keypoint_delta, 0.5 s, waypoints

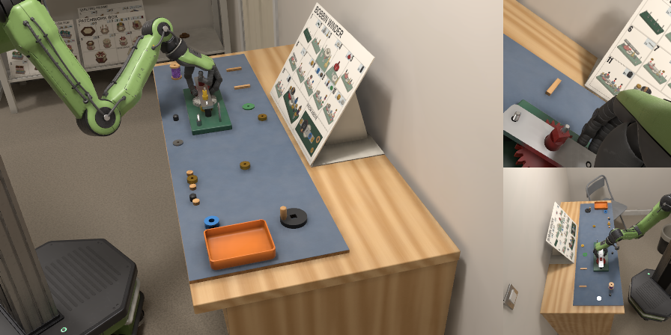R -185 716 1500, 0 100 1, 98 0 17, 32, tips 14 22 124, 24 69 125, 7 69 125, -10 44 56. Base. Camera 780, -4 55 83, 100 6 0

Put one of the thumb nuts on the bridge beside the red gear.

R505457486489500506511500496t501497500i500507500m500507500r500498509
